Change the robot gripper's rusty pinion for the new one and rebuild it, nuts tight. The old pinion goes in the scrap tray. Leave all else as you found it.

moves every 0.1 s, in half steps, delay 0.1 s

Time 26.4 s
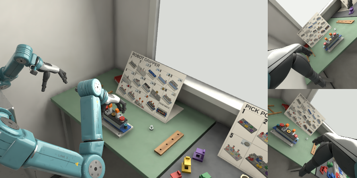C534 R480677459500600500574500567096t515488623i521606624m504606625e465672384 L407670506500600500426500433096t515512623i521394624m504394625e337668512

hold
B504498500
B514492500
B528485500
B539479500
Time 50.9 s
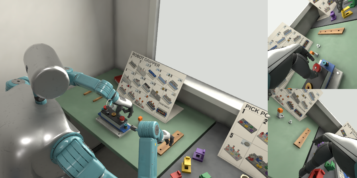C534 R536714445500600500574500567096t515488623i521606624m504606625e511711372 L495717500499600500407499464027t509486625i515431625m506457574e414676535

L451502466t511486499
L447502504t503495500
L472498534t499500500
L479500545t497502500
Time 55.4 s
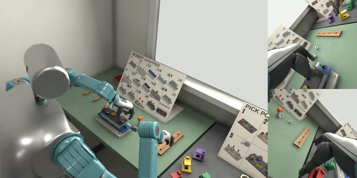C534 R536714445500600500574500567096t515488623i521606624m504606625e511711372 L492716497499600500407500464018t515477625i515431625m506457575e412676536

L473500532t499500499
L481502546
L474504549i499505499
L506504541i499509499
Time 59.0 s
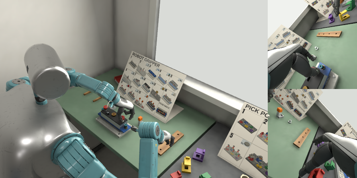C534 R536714445500600500574500567096t515488623i521606624m504606625e511711372 L492716497499600500407499464016t516475624i515431625m506457575e412677536

L473500532t499501500
L479502543t498502500
L473504546
L493502529i500509499
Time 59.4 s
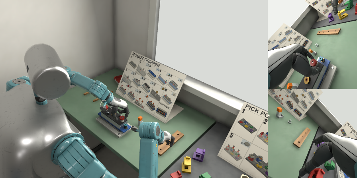C534 R536714445500600500574500567096t515488623i521606624m504606625e511711372 L486716503500600500407500464020t516475624i515424626m506457575e404676539

L525500508i500508499
L534500489500500500500i500502500
L520500477i500499500
L507498481
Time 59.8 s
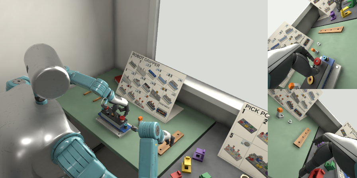C534 R536714445500600500574500567096t515488623i521606624m504606625e511711372 L489716503500600500407500464016t515476624i515432625m506457574e408676538

hold
hold
hold
Lt500498500i500502500
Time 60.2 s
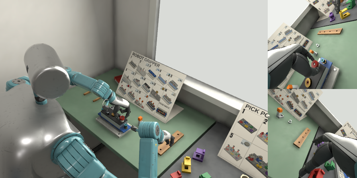C534 R536714445500600500574500567096t515488623i521606624m504606625e511711372 L490716502500600500407500464017t515476624i515431625m506457575e409676537

Lt500496500i500504500
hold
Lt500497500i500504500
hold
Lt501492498i501508498m500500497
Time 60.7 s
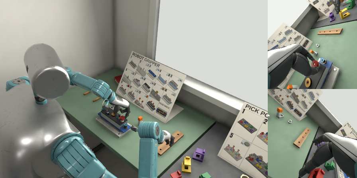C534 R536714445500600500574500567096t515488623i521606624m504606625e511711372 L490716502500600500407500464013t515473624i515433626m506457575e409676537

Lt501487497i502514496
Lt501486496i502514495m500500497
L500500500500498500500t501485496i502515495m500500497
L500500500500484500500m500500497
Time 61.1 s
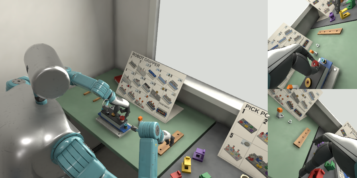C534 R536714445500600500574500567096t515488623i521606624m504606625e511711372 L490716502500600500407500464011t516472624i516435625m506456571e409676537

L500500500500470500500i502514496m500500497e522498491
L502498500500462500500m500500497
L502498500500460500500
L502496500500460500500m500500497
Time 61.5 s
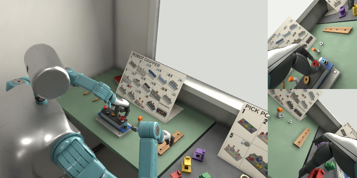C534 R536714445500600500574500567096t515488623i521606624m504606625e511711372 L490716502500600499419500441011t516472624i516435625m506456567e414677535

L500496500502464500500
L500494500502478500500m500500497
L500494500500492500500
L500486500500498500500
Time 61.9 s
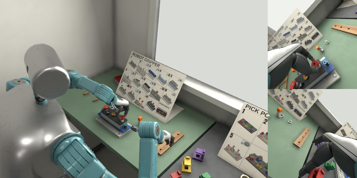C534 R536714445500600500574500567096t515488623i521606624m504606625e511711372 L490715502500600500431500428011t516472624i516435625m506456564e418677532

L502476502m500499499
L510460514
L519454531
L536474556
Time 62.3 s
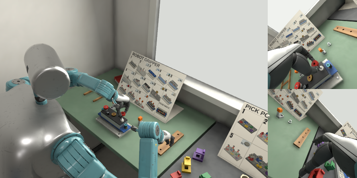C534 R536714445500600500574500567096t515488623i521606624m504606625e511711372 L492708505500600500431500428011t516472624i516435625m506455563e419673533

L549502574e497484506
L553534579
L548560572
L536584556
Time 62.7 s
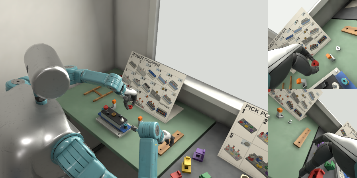C534 R536714445500600500574500567096t515488623i521606624m504606625e511711372 L503713520499600500431499428011t516472624i516435625m506455563e419673533

L524596540
L513596520
L505584507e496534489
L502560502
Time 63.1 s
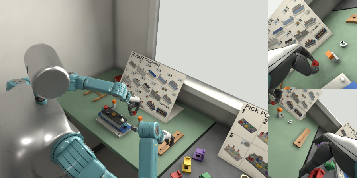C534 R536714445500600500574500567096t515488623i521606624m504606625e511711372 L506732526499600500431499428011t516471624i516435625m506455563e419682530

L500534502
L498516500
hold
hold
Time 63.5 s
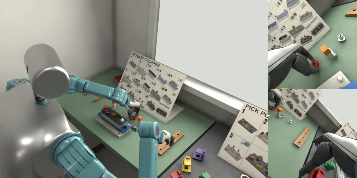C534 R536714445500600500574500567096t515488623i521606624m504606625e511711372 L506737526500600500431500428011t516471624i516435625m506455563e418684529

Lt500489497i501511497
Lt500496499i500504499
L502498500t500501500i500499500
L502494500t500501500
L500482500t500502500i500499500
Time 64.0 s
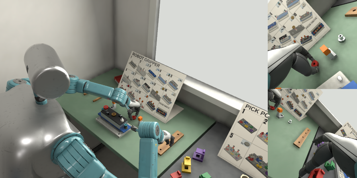C534 R536714445500600500574500567096t515488623i521606624m504606625e511711372 L506736526500600500431500428013t515473624i515434625m506455563e418683529

L498464500t500502500i500498500
L488436502t500506500i500494500m500500502
L475414502500502500500t500506500i500494500m500501506
L454410499500512500500t500505500i500495500e460456538
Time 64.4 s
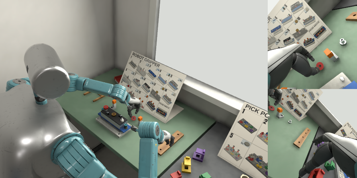C534 R536714445500600500574500567096t515488623i521606624m504606625e511711372 L505726526500600500430500428019t515477624i515429625m506455564e416679533

L434422498500522502500m500500506
L417444497500532502500m500500506
L407464498500538502500
L399480497498540502500
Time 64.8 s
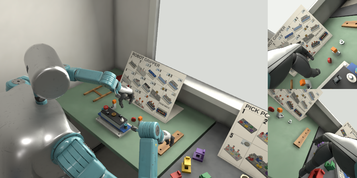C534 R536714445500600500574500567096t515488623i521606624m504606625e511711372 L490711526500600501419501442024t515480624i515426625m506456572e400672542

L399492497498538502500m500500501
L410512496498528502500
L428528497498516502500
L458538498500508502500
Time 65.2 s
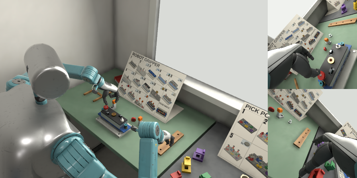C534 R536714445500600500574500567096t515488623i521606624m504606625e511711372 L470711525500600500407500462024t515480624i515426625m506457574e378672545

L484538498e480506499
L498524498
hold
hold
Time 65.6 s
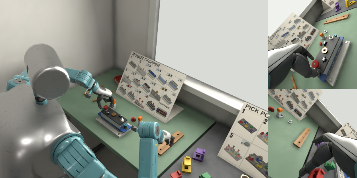C534 R536714445500600500574500567096t515488623i521606624m504606625e511711372 L467717525500600500407500464024t515480624i515426625m506457574e376673545

hold
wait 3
L492500474t500495500i500504500
L482500457
L484500483t500499500i500501500
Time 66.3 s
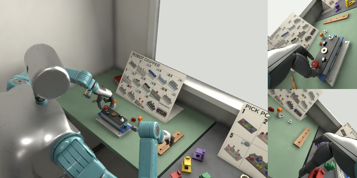C534 R536714445500600500574500567096t515488623i521606624m504606625e511711372 L465717521500600500407500464021t515478624i515428625m506457574e376674544

L488500524t500497500i500504500
L479502543498498500500t501492498i501510498m500500497
L475504547t501486497i501517496
L506504543i501520495m500500497
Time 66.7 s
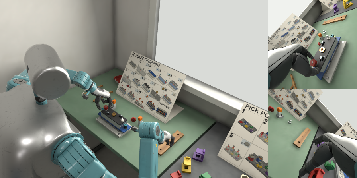C534 R536714445500600500574500567096t515488623i521606624m504606625e511711372 L463717525500600500407500464016t516472623i516424626m506456572e370672544

L548502532t500492498i501517496m500500497
L551500500t499510502i499493502m500500502
L527498470t499513503m500500502
L521498453t502513503
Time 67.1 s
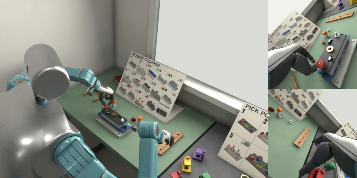C534 R536714445500600500574500567096t515488623i521606624m504606625e511711372 L469717529500600500407500463006t511468622i516437624m506457571e378674544

L522500447t507511503m500500502e539504498
L490500446t511504502
L455496461t514493501m500500502
L449500500t506494500
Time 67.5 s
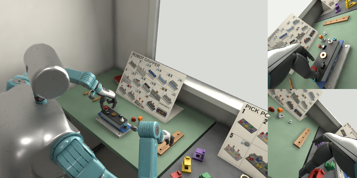C534 R536714445500600500574500567096t515488623i521606624m504606625e511711372 L469717520500600500407500464023t513482625i515431625m506457573e378674544

L472498534500500500500t502495499
L479498545
L474500549t499498500i499505500
L508502540t499499500i499509499
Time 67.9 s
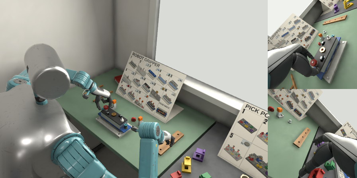C534 R536714445500600500574500567096t515488623i521606624m504606625e511711372 L463717525500600500407500464021t516476624i515424626m506457574e370672544

L551502526i500509499
L553500496i500502500
L529500468i500499500
L521500455e536504500
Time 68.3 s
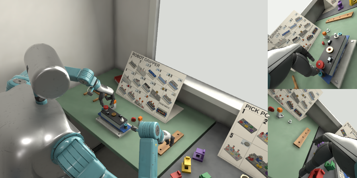C534 R536714445500600500574500567096t515488623i521606624m504606625e511711372 L469717529499600500407499464019t510479624i515432625m507457574e378674544

L523500453t508495500
L491500456t511490500
L448500470t507488499
L445500502t501497500
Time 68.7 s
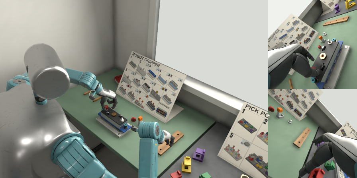C534 R536714445500600500574500567096t515488623i521606624m504606625e511711372 L469717519500600500407500464017t517476624i515431625m507457574e378674544

L471498532t498500500
L479498545t498502500
L476500553
L505502545t499501500i499510499
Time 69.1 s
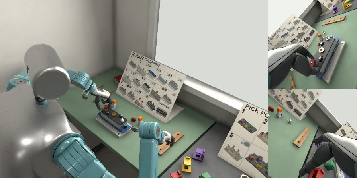C534 R536715445500600500574500567096t515488623i521606624m504606625e511711372 L462716525500600500407500465021t516475624i516422626m506457574e370672544

L548502528i500510499
L553500496i500503500
L529498468i500499500e540502502
L523498455
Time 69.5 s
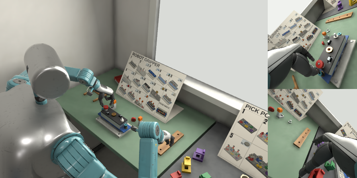C534 R536714445500600500574500567096t515488623i521606624m504606625e511711372 L469717528499600500407499464019t510479624i515432625m507457574e378673545

L525498453t507495500
L492498460t509490500
L449500474t505490499
L447500504t501498500
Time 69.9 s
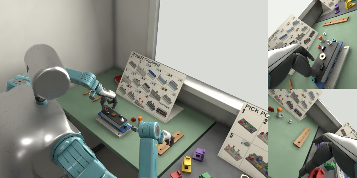C534 R536714445500600500574500567096t515488623i521606624m504606625e511711372 L469717519500600500407500464017t516476625i515431625m507457574e379674544

L473500532t499501500
L481502546t498502500
L474502553
L507504546i499509499
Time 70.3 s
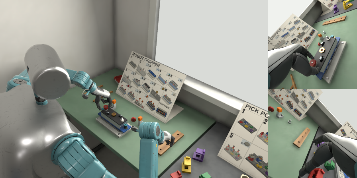C534 R536714445500600500574500567096t515488623i521606624m504606625e511711372 L463716525500600500407500464020t516475624i516423626m506457574e370672544

L554502531i499509499
L555500498i500502500e554504502
L527500468e538502500
L517498452i500499500e537506498
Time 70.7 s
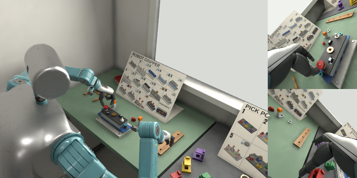C534 R536714445500600500574500567096t515488623i521606624m504606625e511711372 L469717529499600500407499464019t510478624i515432625m507457574e378673545

L522498449t508497500e539508498
L491498452t511491500
L452498468t509488499
L447498502t502496500
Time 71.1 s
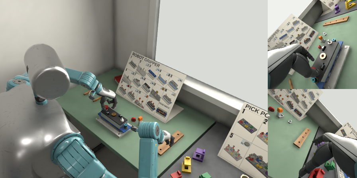C534 R536715445500600500574500567096t515488623i521606624m504606625e511711372 L469717519500600500407500464017t516476624i515431625m507457574e379674544

L472498534t499500500
L481500546t497502500
L474502551
L504502541i499509499
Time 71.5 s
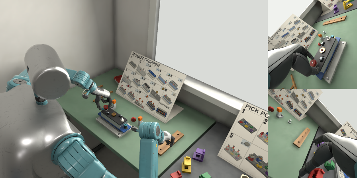C534 R536714445500600500574500567096t515488623i521606624m504606625e511711372 L463716525500600500407500464020t516475624i515424626m507457574e370672544

L548498528i500509499
L551500498i500502499
L527504468i500499500
L519502454e536504500
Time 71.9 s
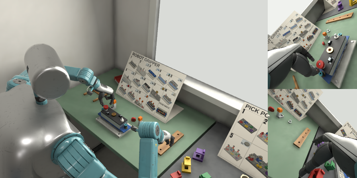C534 R536714445500600500574500567096t515488623i521606624m504606625e511711372 L469716529499600500407499464018t511478624i515432625m507457574e378673545

L523502453t507496500
L492502458t509492500
L450502470t506490499
L447500502t501497500
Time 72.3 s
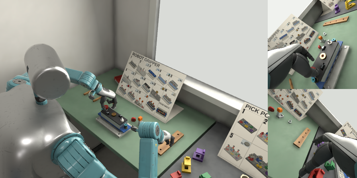C534 R536714445500600500574500567096t515488623i521606624m504606625e511711372 L468717520500600500407500464017t516476624i515431625m507457574e378674544

L473500532t499500500
L481500546i500501500
L468500552t499501500
L471502534i499510499
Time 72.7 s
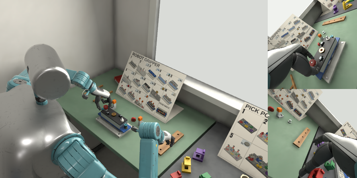C534 R536715445500600500574500567096t515488623i521606624m504606625e511711372 L462716525500600500407500465021t516475624i515422626m506457574e369672544

Li500511498
Li500503499
Li500499500
hold
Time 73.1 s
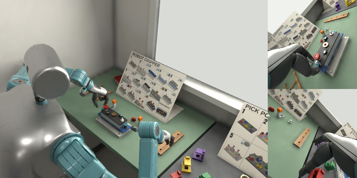C534 R536714445500600500574500567096t515488623i521606624m504606625e511711372 L459717528500600500407500464016t516475624i515432625m507457574e368671544

hold
L500500500
hold
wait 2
L534500515
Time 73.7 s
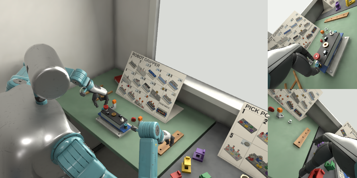C534 R536714445500600500574500567096t515488623i521606624m504606625e511711372 L459716528500600500407500464016t516475624i515431625m507457574e368671544

L563498524
L555500500
L525500467e536502500
L519500452
